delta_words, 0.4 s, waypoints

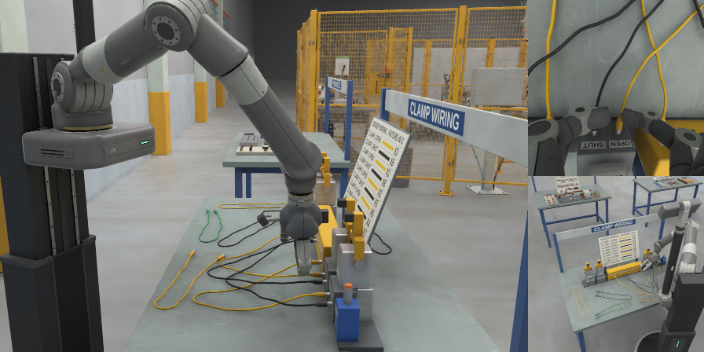R 92 482 1113, 3 99 17, -6 -16 99, 12, tips 0 -19 158, 30 124 157, 0 16 160, -30 124 158. Base. Camera 1409, 0 22 97, 100 0 0

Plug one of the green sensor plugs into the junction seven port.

R left 40 up 8 away 95 ccw 6 open 6t500497500i500500499m500503500r500500500 B500500500
